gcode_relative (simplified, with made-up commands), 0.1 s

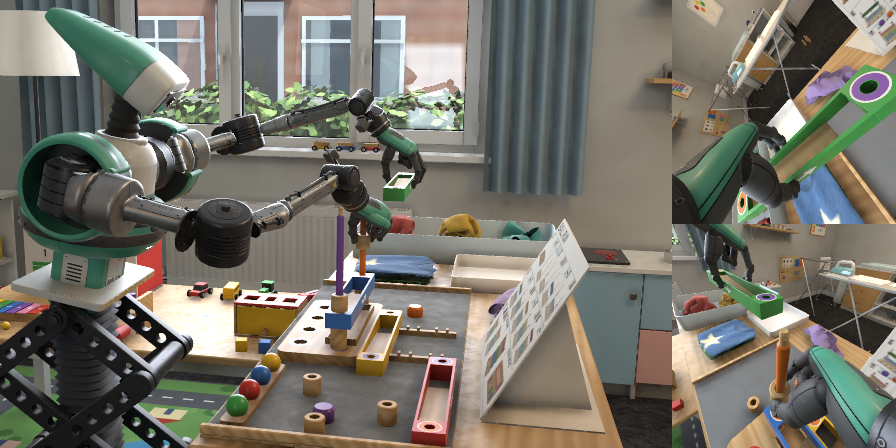R 538 184 189, -25 48 -84, 87 49 2, 15, tips 15 25 124, 15 64 125, 6 45 63, -10 43 56, -22 42 51. L 598 445 283, -2 24 -97, -100 3 2, 45, tips 16 -18 124, 24 -78 125, 7 -78 125, -10 -43 56, -22 -42 51. Base. Camera 731 -1541 549, -14 97 -19, 99 15 1

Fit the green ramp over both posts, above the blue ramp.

T1 G91 G1 X0.4 Y-0.3 Z-11.5 A0.0 B0.0 C0.0 S0.4
T2 G91 G1 X0.0 Y0.0 Z0.0 A0.0 B0.0 C0.0 S30.2
